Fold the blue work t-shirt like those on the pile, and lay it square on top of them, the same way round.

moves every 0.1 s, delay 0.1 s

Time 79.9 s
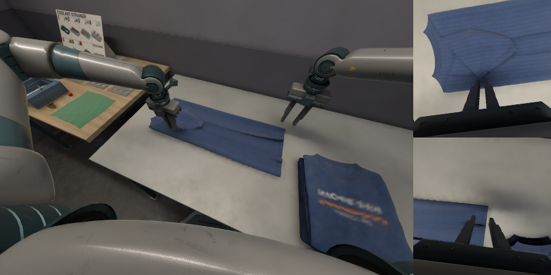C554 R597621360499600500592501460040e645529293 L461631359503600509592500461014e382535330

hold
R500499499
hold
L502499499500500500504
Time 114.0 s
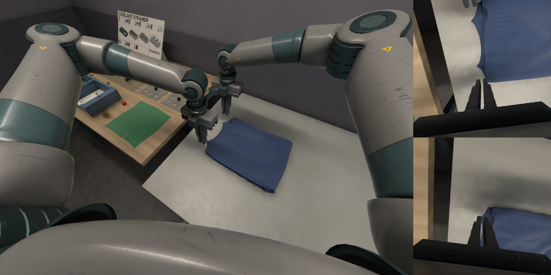C555 R527627379507600495584491446008e584531331 L499627336507600495584491446008e412539346

R500475499e498482501 L501475499e500480500
R500472498e498479501 L501472499e500477500
R501473499e498479501 L500473499e499476500
R500477499e498481501 L500477499e500478500
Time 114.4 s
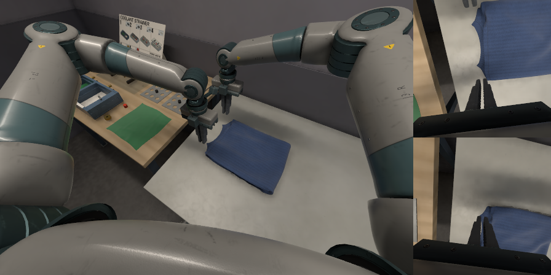C554 R527625380507600496584491446008e584530330 L499625336507600495584491446008e412538345

R500478499e498482501 L500478499e500480500
R500479499e498483501 L501479499e499481501
R501477499e498481501 L501477499e500480500
R501479499e498483501 L501479499e499481501
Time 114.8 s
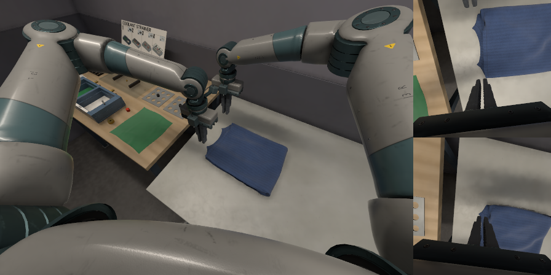C555 R527625380507600496584491446008e584530330 L499625336507600495584491446008e412538345

R501479498e498483501 L500479499e499481501
R500479498e498483502 L500479499e500481500
R500477499e498481502 L500478499e500480500
R500477499e497480502 L501477498e500478501
